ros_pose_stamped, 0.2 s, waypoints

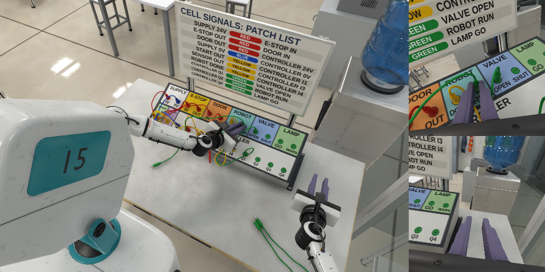R 593 -411 174, 94 0 -34, 0 -100 0, 23. L 728 -74 129, 89 -25 -39, -32 -94 -13, 11. Base. Camera 15 -272 981, 55 29 -79, 47 -88 0
right_pose: {position: {x: 0.5927, y: -0.4112, z: 0.1741}, orientation: {x: 0.819, y: 0.001, z: 0.573, w: 0.000}}
right_gripper: {position: 0.0234}
left_pose: {position: {x: 0.7276, y: -0.0742, z: 0.1293}, orientation: {x: 0.816, y: -0.171, z: 0.551, w: 0.038}}
left_gripper: {position: 0.0111}
base: {forward: 0.0000, left: 0.0000, turn_left: 0.000}

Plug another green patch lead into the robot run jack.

right_pose: {position: {x: 0.5932, y: -0.4113, z: 0.1737}, orientation: {x: 0.819, y: 0.001, z: 0.573, w: 0.000}}
left_pose: {position: {x: 0.7290, y: -0.0740, z: 0.1273}, orientation: {x: 0.816, y: -0.170, z: 0.551, w: 0.037}}
left_gripper: {position: 0.0000}
base: {forward: 0.0002, left: -0.0001, turn_left: 0.000}
